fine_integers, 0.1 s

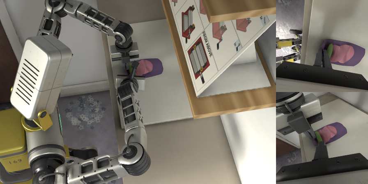R 423 191 908, 26 76 -60, 95 -32 0, 0. L 405 264 883, -1 -1 -100, 100 -7 -1, 4. Base. Camera 245 -801 2274, 11 55 -83, 97 -23 -3
42343,19138,90768,-19708,-14149,-9822,0,40535,26417,88311,-22949,-21386,201,398,0,0,0

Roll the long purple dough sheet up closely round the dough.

42405,19137,90863,-19708,-14146,-9823,44,41075,26372,88810,-22781,-21232,449,623,-19,1,-1
